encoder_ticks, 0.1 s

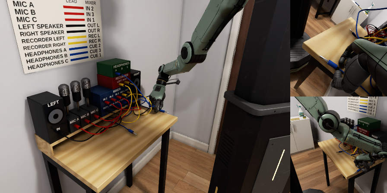R joints -3 30 37 27 -96 -138, 508 102 2, -3 2 -100, -74 68 3, 11, tips 22 35 129, 23 78 130, 8 52 89, -13 49 79. Torso joints 789. Base. Camera -464 469 539, 88 -25 -39, -27 -96 2
2013,2394,2469,2351,954,476,11,22,35,129,23,78,130,8,52,89,-13,49,79,789,0,0,2048

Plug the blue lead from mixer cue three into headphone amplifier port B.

2013,2399,2456,2351,962,472,12,22,35,129,23,78,130,8,52,89,-14,48,79,789,0,0,2048
